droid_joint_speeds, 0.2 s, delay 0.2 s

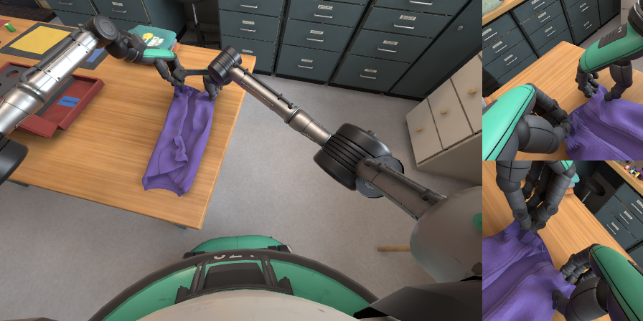R joints 57 4 -52 67 20 -62 38, 629 61 14, 2 11 -99, 98 21 4, 13, tips 17 38 121, 21 64 124, 4 68 124, -13 69 122, -28 71 109. L joints 68 34 -57 62 88 -59 -19, 642 161 59, -15 -22 -96, -80 60 -1, 0, tips 17 -50 121, 20 -57 126, 4 -49 124, -12 -47 122, -28 -49 109. Torso joints 227. Base. Head -4 54. Camera 131 -5 478, 46 -4 -88, -7 -100 1

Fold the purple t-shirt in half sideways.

[-0.02, 0.01, 0.00, 0.03, 0.00, -0.01, 0.01, 1.00, -0.009, -0.031, 0.020, -0.001, 0.010, 0.008, 0.000, 0.000, 0.000, 0.000, -0.012, 0.000, 0.000, -0.012, 0.000, 0.00, -0.01, 0.00, -0.03, 0.01, 0.00, -0.02, 1.00, 0.000, 0.000, 0.000, 0.000, 0.000, 0.000, 0.000, 0.000, 0.000, 0.000, 0.000, 0.000, 0.000, 0.000, 0.000, 0.000, 0.000, 0.000, 0.00, 0.00, 0.00]
